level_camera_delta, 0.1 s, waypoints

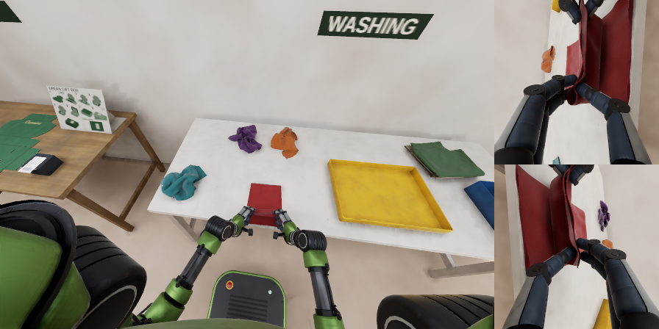R 141 787 310, -36 41 84, 6 -89 45, 0, tips 0 -8 147, 12 8 148, -12 11 148. L 20 787 325, 58 41 71, -7 89 -46, 0, tips 0 6 143, 12 -7 145, -12 -7 147. Base. Head 8 52. Camera 861, 0 79 62, 100 0 0

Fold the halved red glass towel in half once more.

R507461541500500500499t500509496i500492497m500493497 L508461542499500501500t500492497i500506498m500509496 B500500500 E502500
